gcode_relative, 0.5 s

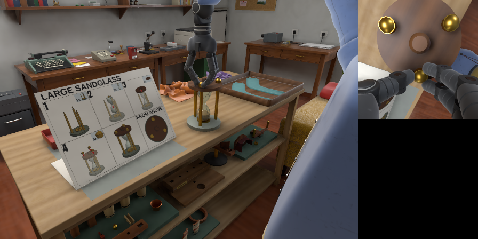R 607 -127 216, -1 0 -100, -95 -32 1, 11, tips 0 -17 175, 15 16 178, -15 17 177. Base. Camera 24 578 493, 63 -64 -44, -71 -70 -1

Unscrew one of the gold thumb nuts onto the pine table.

G91 G1 X-1.8 Y2.0 Z0.8 A-0.1 B-0.4 C39.2 S0.0
